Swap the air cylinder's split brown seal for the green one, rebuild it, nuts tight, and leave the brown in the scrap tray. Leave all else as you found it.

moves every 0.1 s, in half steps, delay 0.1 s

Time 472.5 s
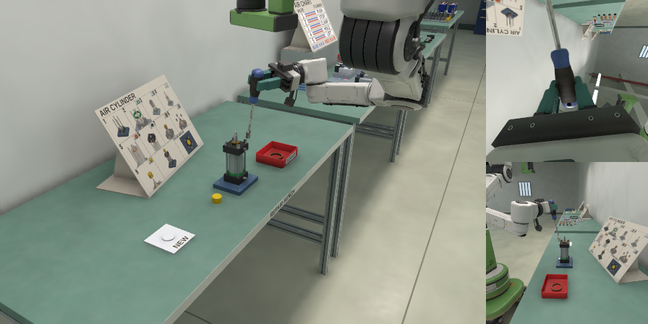C527 R502585539419501441557523421032e597578504

hold
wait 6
R500502500497498504500
R500506500497496506500
R499508498
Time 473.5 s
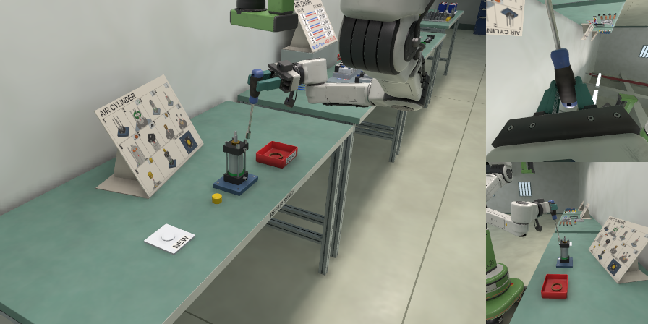C527 R502585539419500441557522421032e596578504

R499506498
R498504501
R497502506
R495500507
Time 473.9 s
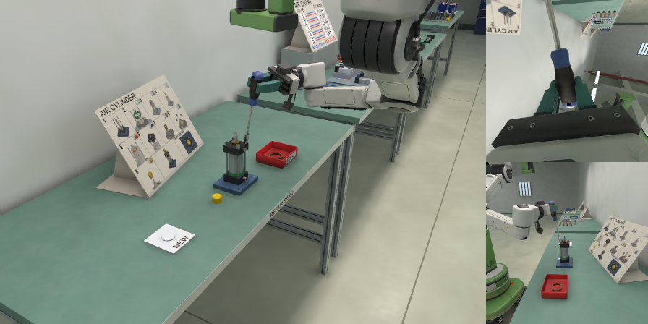C527 R502587539420498440558523422032e594579504

R495498507
R490498510496504497500
R483498516493506495500
R480498522490508494500
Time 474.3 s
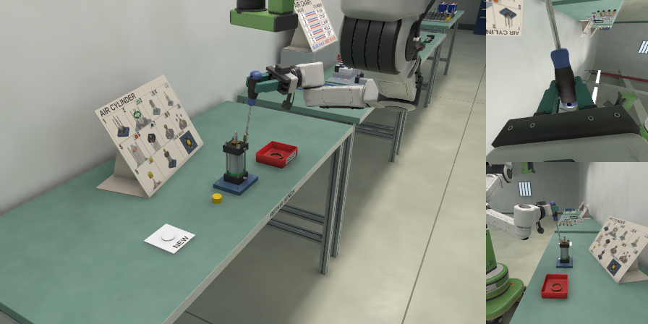C527 R500587540420498441558520421032e593579506

R478498523489512492500
R480500522489516492500
R484502520492518493500
R487502518493520495500
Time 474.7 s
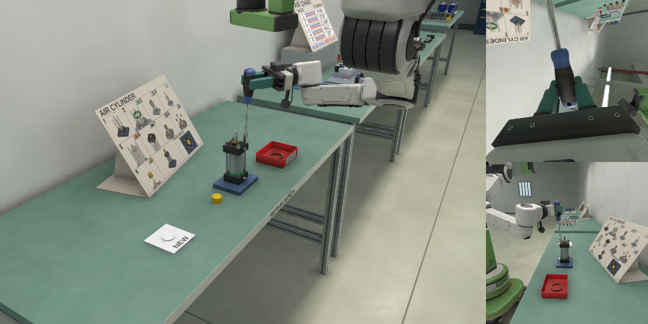C527 R496586545415498447553508415032e592578506

R490500515494522497500
R495500512495524498500
R498502508497524499500
hold
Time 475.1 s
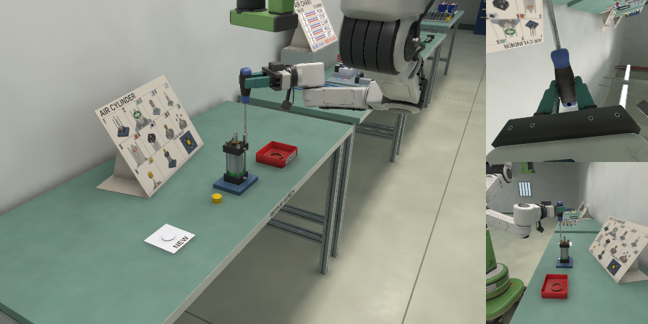C527 R494587548408499461539501408032e596580503

R499502503500506500500
hold
hold
hold
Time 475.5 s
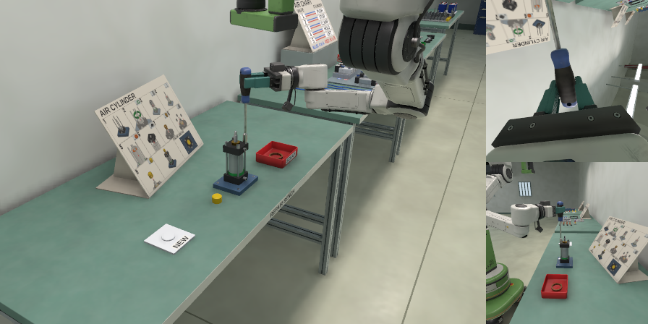C527 R494587548406498466534500406032e598582500

R498504501502516499500
R498506501502532499500
R499506503503540501500
R499506503500540500500
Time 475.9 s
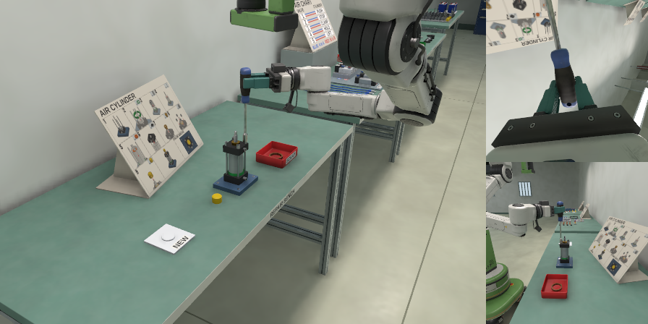C527 R494587549401499483517501401032e603586493

R500506504500540500500
R500506504500540500500
R500506504500540500500
R500506504500540500500
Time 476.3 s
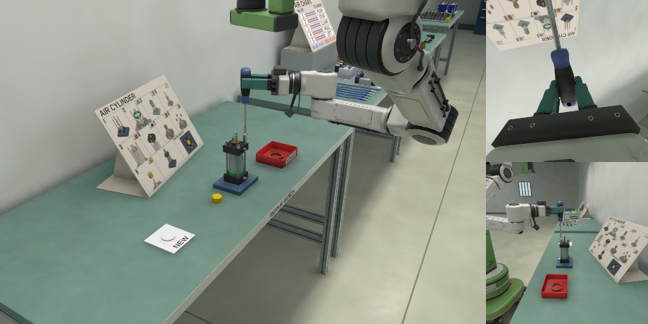C527 R494587549401498510490501401032e608593481

R500504504500540500500
R500504504500542500500
R500504504500542500500
R500504504500542500500
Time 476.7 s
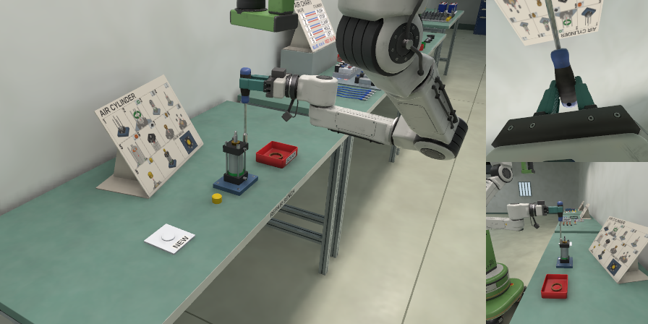C527 R494587550406498533467501406032e609596475

R502504504498542501500
R503504505498542501500
R503504505498542501500
R502504504498540501500
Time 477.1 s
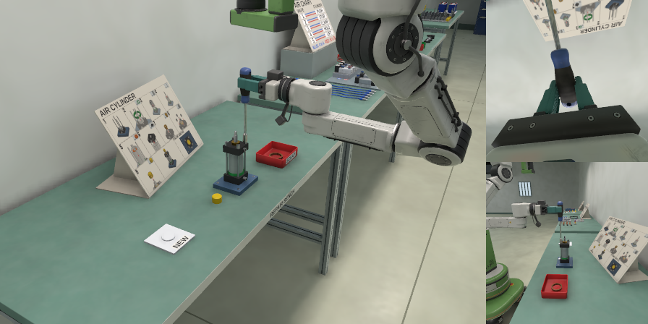C527 R494587551418499557443501418032e610598470

R501504502500528500500
hold
R501504502
hold
